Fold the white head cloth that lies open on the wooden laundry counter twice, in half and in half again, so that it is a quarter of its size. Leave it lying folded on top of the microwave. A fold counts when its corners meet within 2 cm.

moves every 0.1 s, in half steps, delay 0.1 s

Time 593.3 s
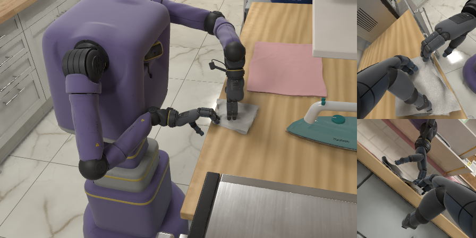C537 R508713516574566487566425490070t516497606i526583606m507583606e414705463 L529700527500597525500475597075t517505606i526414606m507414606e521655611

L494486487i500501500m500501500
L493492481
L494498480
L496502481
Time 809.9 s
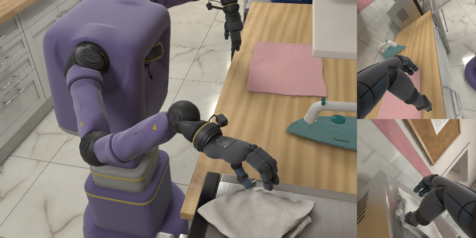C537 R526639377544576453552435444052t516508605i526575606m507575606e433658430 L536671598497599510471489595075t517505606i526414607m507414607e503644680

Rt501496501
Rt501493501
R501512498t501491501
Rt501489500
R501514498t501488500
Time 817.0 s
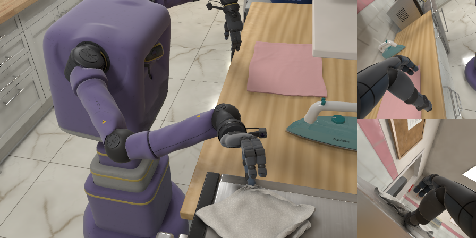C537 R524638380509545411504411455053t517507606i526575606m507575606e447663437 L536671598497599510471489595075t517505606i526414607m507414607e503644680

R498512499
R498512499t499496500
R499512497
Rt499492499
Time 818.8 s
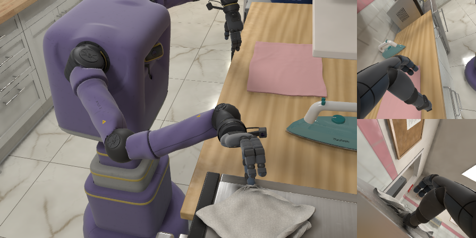C537 R524636379509545411504411455059t516500605i526575606m507575606e447662437 L536671598497599510471489595075t517505606i526414607m507414607e503644680

R497476501t500496498
R496474502500500500500t501506501
R496478502t501511502
Rt501510502
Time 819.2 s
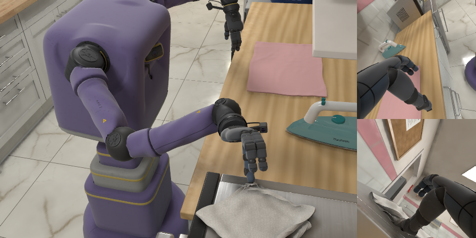C537 R524632379509545411504411455065t516495603i526575606m507575606e448661437 L536671598497599510471489595075t517505606i526414607m507414607e503644680

hold
R499498502t500502501
hold
hold
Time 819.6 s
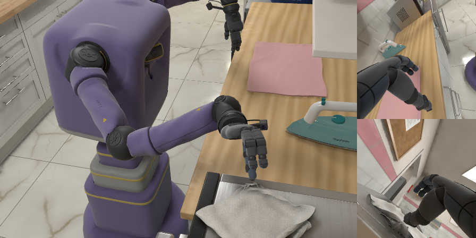C537 R525631379509545411504411455055t517504606i526575606m507575606e448660437 L536671598497599510471489595075t517505606i526414607m507414607e503644680

R502500501
R504502500502500501500
R504504500
R499506497
R496506495
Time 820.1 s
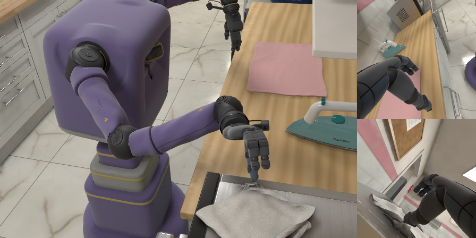C537 R526632379509546412505411454055t517504606i526575606m507575606e449660438 L536671598497599510471489595075t517505606i526414607m507414607e503644680

R494506494
R494506494
R494504494
R496504495
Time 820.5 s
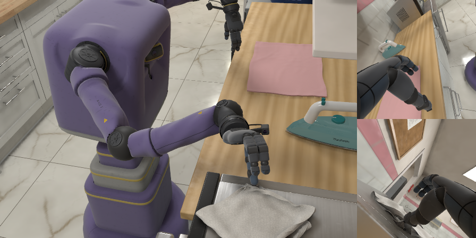C537 R525634378509546412505411454055t517504606i526575606m507575606e449661437 L536671598497599510471489595075t517505606i526414607m507414607e503644680

R497506498
hold
hold
hold
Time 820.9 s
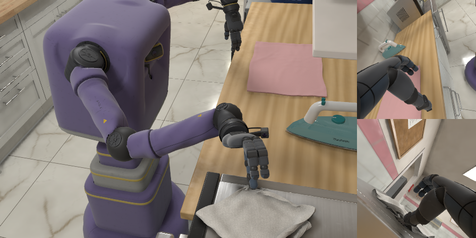C537 R525635377509546412505411454055t517505606i526575606m507575606e448661437 L536671598497599510471489595075t517505606i526414607m507414607e503644680

hold
R497502501496500500500
R498508503488500500500
R497514505484500499500
R497516508483500496500
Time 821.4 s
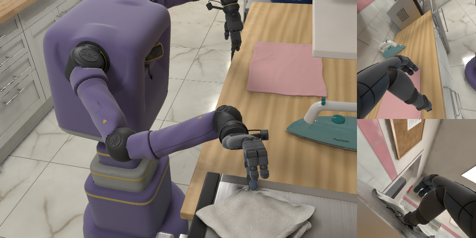C537 R525637377509541409504409459053t517506606i526575606m507575606e447663437 L536671598497599510471489595075t517505606i526414607m507414607e503644680

R497518505487500499500
R499514502
R499510497t499491499
R499510497t499489499
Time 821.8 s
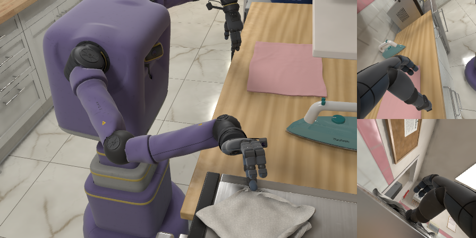C537 R525638379510533406503406467047t517513606i526575606m507575606e446665437 L536671598497599510471489595075t517505606i526414607m507414607e503644680

R498512496t500487499
Rt500485499
R498514496t500483499
Rt499482499
R499516497t499481498
Rt499480497
Rt499479497
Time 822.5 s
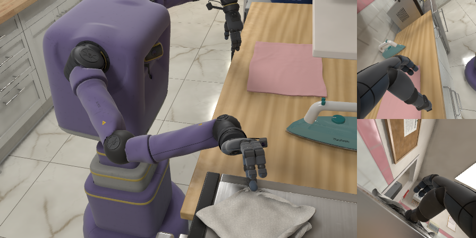C537 R525638378510533406503406467048t518512606i526575606m507575606e446665437 L536671598497599510471489595075t517505606i526414607m507414607e503644680

R501516498t498478496
Rt498477496
R500518500
Rt498478495
hold
Rt498481495
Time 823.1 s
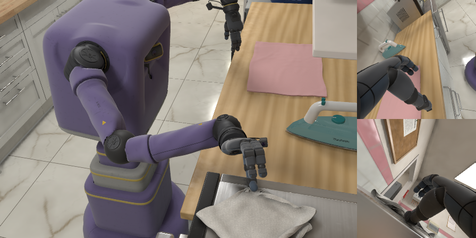C537 R525637378510533406502406467050t518510605i526575606m507575606e446664437 L536671598497599510471489595075t517505606i526414607m507414607e503644680

Rt498483495
Rt498482496
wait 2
R500500500502500501500
R500500500501500503500t498481497
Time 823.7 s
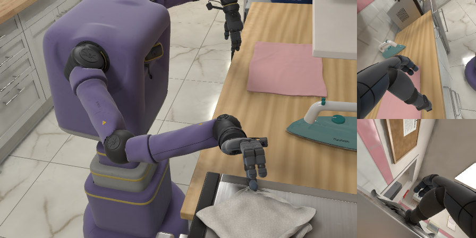C537 R525637378510534406502406467048t518512604i526575606m507575606e447664437 L536671598497599510471489595075t517505606i526414607m507414607e503644680

R501498503
R500492504t499486497
R498484503t499489497
R497480501t499491498
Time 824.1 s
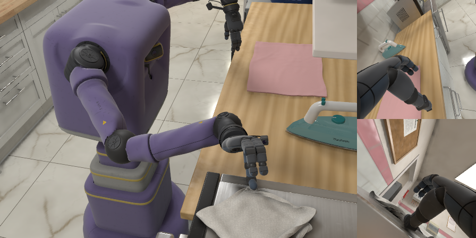C537 R525635378509534406503406466061t516499603i526575606m507575606e447663437 L536671598497599510471489595075t517505606i526414607m507414607e503644680

R497474501
R496474502t500506503
R496478502t501508504
R497482501t501511503
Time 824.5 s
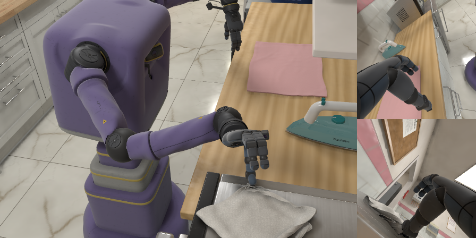C537 R525631378509534406504406466066t516494602i526575606m507575606e448662437 L536671598497599510471489595075t517505606i526414607m507414607e503644680

R497488501t501508502
hold
hold
hold
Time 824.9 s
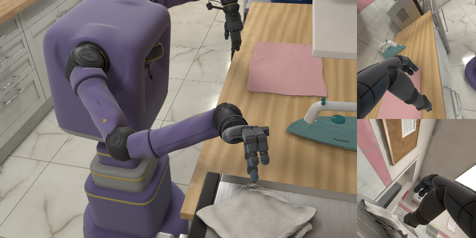C537 R525629378509534406503406466055t517504605i526575606m507575606e448661437 L536671598497599510471489595075t517505606i526414607m507414607e503644680

R492498509506484502500
R485496516511470502500
R479496518512464500500
R480500516512464503500
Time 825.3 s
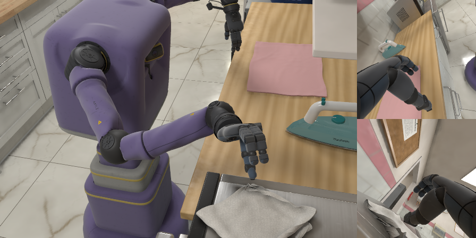C537 R524629380519538409508407463055t517505606i526575606m507575606e442662434 L536671598497599510471489595075t517505606i526414607m507414607e503644680

R483504513511464505500e431484475
R485506509511462505500e430476476
R488510504511462505500e436474481
R492514497510466506500
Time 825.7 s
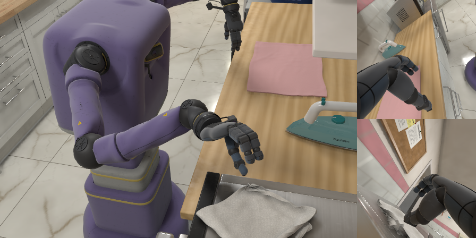C537 R521631383541546422522411459055t517505606i526575606m507575606e426659429 L536671598497599510471489595075t517505606i526414607m507414607e503644680

R497512493507478504500
R501506491
R505502492
R506500490
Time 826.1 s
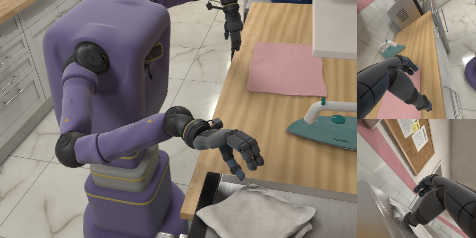C537 R521634381552552432532415459055t517505606i526575606m507575606e419656427 L536671598497599510471489595075t517505606i526414607m507414607e503644680

R506500490
R506500490
R506502490
R505502492
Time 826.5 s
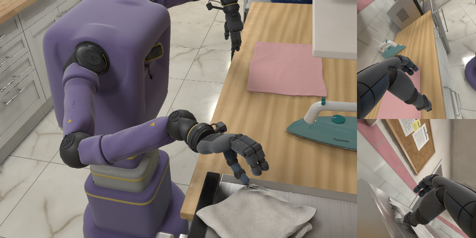C537 R523635379552552432531414459055t517505606i526575606m507575606e422657428 L536671598497599510471489595075t517505606i526414607m507414607e503644680

hold
hold
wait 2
R500500500
R500504500
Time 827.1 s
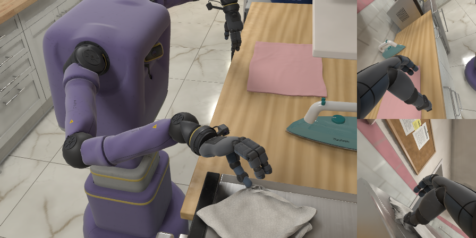C537 R524635378552552432531414459055t517505606i526575606m507575606e422657428 L536671598497599510471489595075t517505606i526414607m507414607e503644680

R497504501
R497504501
R497502501
R499504502
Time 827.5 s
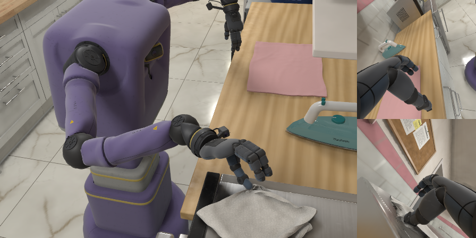C537 R524637377552552432531414459054t517506606i526575606m507575606e422658428 L536671598497599510471489595075t517505606i526414607m507414607e503644680

R497504501t500499500
R497506501
Rt500497500
hold
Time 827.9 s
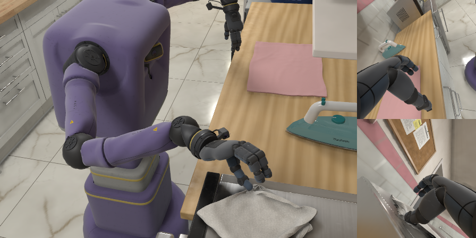C537 R524638378552552432531414459052t517508606i526575606m507575606e422658428 L536671598497599510471489595075t517505606i526414607m507414607e503644680

Rt499495499
Rt499494499
Rt499493499
Rt500493500
Rt500492500
hold
R499504502
R499508502t499492500
R500510500t499491500
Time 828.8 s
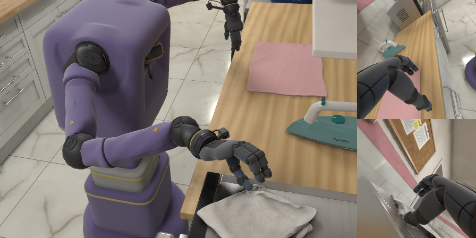C537 R524638378552551432531414459052t517508606i526575606m507575606e422658428 L536671598497599510471489595075t517505606i526414607m507414607e503644680

R500510500
R498508499t500489499
R498504499t500488499
R499500497t500487498
R500494500
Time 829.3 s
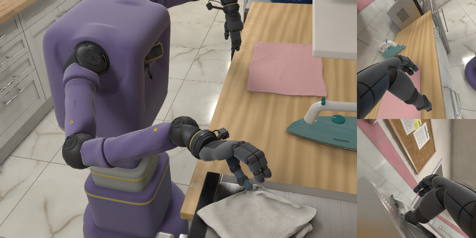C537 R524638378552551432531414459052t517508606i526575606m507575606e422658428 L536671598497599510471489595075t517505606i526414607m507414607e503644680

R499492502t499488498
R499490502t499490499
R497490501
R497488501t500496499
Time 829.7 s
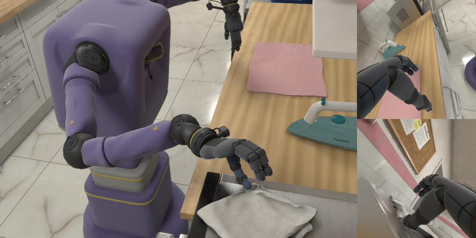C537 R524636378552552432531414459059t516500605i526575606m507575606e423657428 L536671598497599510471489595075t517505606i526414607m507414607e503644680

R497488501t500499499
R498490499t500502500
R499492494t500506501
R500496493t500507501
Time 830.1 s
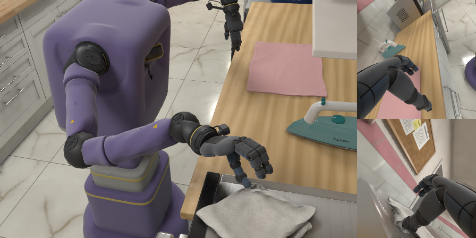C537 R524635377552552432532415459061t516499604i526575606m507575606e423657428 L536671598497599510471489595075t517505606i526414607m507414607e503644680

R502498494
R500500496
R498504499
R497506501
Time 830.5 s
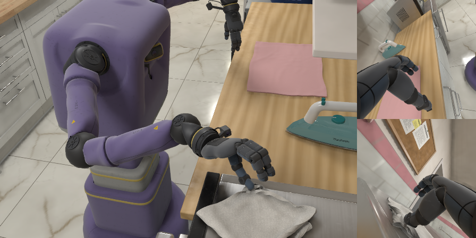C537 R525635375552552432531414459055t516504605i526575606m507575606e424657428 L536671598497599510471489595075t517505606i526414607m507414607e503644680

R496504502
R497504501
R499506502
R499508502
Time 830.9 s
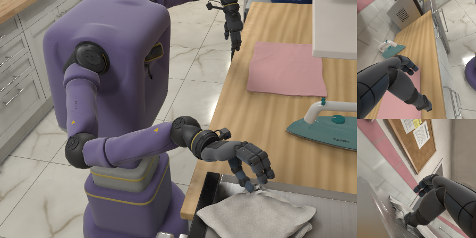C537 R525637375552552432531414459054t516505605i526575606m507575606e424658428 L536671598497599510471489595075t517505606i526414607m507414607e503644680

R499508502
R497508501
R497510501t501496500
hold
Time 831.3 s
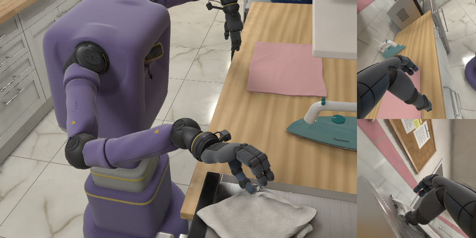C537 R525638376552552432531414459051t516509605i526575606m507575606e423658428 L536671598497599510471489595075t517505606i526414607m507414607e503644680

Rt501492500
Rt500491500
Rt500490500
Rt500489500
Rt500488500
Rt500487500
hold
Rt500486499
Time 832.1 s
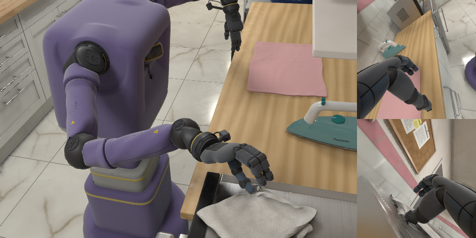C537 R525638376552551432531414459051t517509606i526575606m507575606e423658428 L536671598497599510471489595075t517505606i526414607m507414607e503644680

R501504498
R501498498t500485498
R500494500t500485498
R499492502
R499490502t500489498
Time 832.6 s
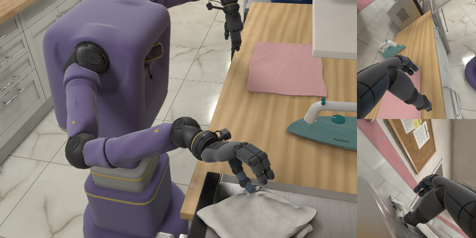C537 R525636375552552432531414459057t517502606i526575606m507575606e424658428 L536671598497599510471489595075t517505606i526414607m507414607e503644680

R499486502t500492498
R497480501t500495498
R496474502t500499499
R496472502t500506500
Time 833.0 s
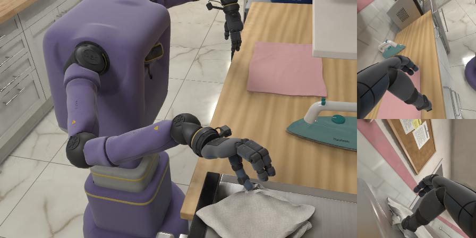C537 R525633375552552432532415459065t517495604i526575606m507575606e425657428 L536671598497599510471489595075t517505606i526414607m507414607e503644680

R498472503t500509501
R499482502t500508501e506490499
Rt500505501
hold
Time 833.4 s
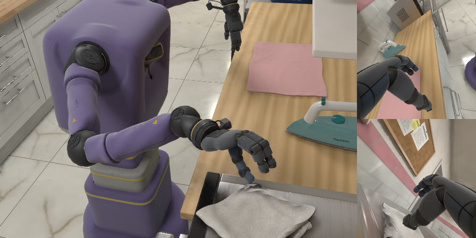C537 R525629375552552432531414459057t517503605i526575606m507575606e425655428 L536671598497599510471489595075t517505606i526414607m507414607e503644680

hold
R499498516498516499500
R501500529497532498500
R505500537495538497500
